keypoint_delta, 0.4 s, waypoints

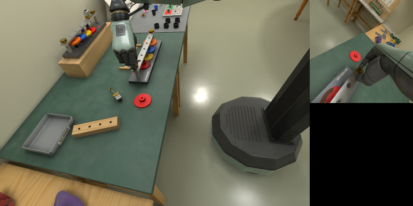R -144 392 519, -1 100 0, 0 0 -100, 11, tips 21 35 148, 21 75 150, 9 54 76, -13 51 67. Base. Camera 1310, -12 78 61, 99 15 0

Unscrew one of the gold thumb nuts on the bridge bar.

R499498501501500489501500510t498515496i502486496m500499501r500500500 B500500500
